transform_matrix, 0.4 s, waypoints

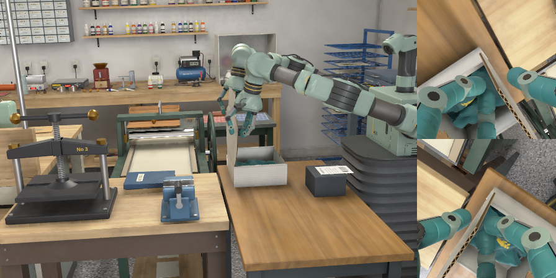R 654 -207 221, 23 15 -96, -97 2 -23, 11, tips 0 -26 147, 6 3 147, -8 4 147. L 653 113 220, 22 -16 -96, 97 2 22, 16, tips 0 31 147, 8 -5 147, -6 -4 147. Base. Camera 859 1611 622, -6 -96 -27, -100 7 -3
right matrix: 0.019 -0.972 0.232 0.654 -0.988 0.017 0.151 -0.207 -0.151 -0.233 -0.961 0.221; gripper: 0.011; thumb: 0.000 -0.026 0.147; index: 0.006 0.003 0.147; middle: -0.008 0.004 0.147
left matrix: 0.020 0.975 0.222 0.653 0.987 0.016 -0.158 0.113 -0.158 0.222 -0.962 0.220; gripper: 0.016; thumb: 0.000 0.031 0.147; index: 0.008 -0.005 0.147; middle: -0.006 -0.004 0.147
base: 0.000 0.000 0.000

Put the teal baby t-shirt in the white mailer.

right matrix: 0.019 -0.972 0.233 0.653 -0.988 0.017 0.151 -0.207 -0.151 -0.233 -0.961 0.221; gripper: 0.000; thumb: 0.000 -0.018 0.147; index: 0.004 0.002 0.146; middle: -0.003 0.002 0.147
left matrix: 0.020 0.973 0.229 0.652 0.988 0.016 -0.153 0.113 -0.153 0.229 -0.961 0.220; gripper: 0.005; thumb: 0.000 0.022 0.145; index: -0.001 0.001 0.142; middle: 0.003 0.002 0.142
base: 0.000 -0.001 0.000
